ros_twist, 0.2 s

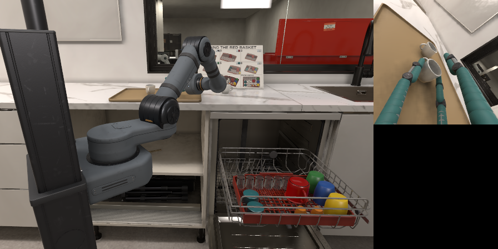R 501 407 761, -32 94 -14, -5 13 99, 60. Base. Camera -113 -624 958, 55 77 -33, 81 -58 0

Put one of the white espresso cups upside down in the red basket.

twist: {linear: {x: -0.005, y: -0.001, z: 0.019}, angular: {x: 0.00, y: 0.00, z: 0.00}}
gripper: {position: 0.021}
cmd_vel: {linear: {x: 0.000, y: 0.000}, angular: {z: 0.00}}
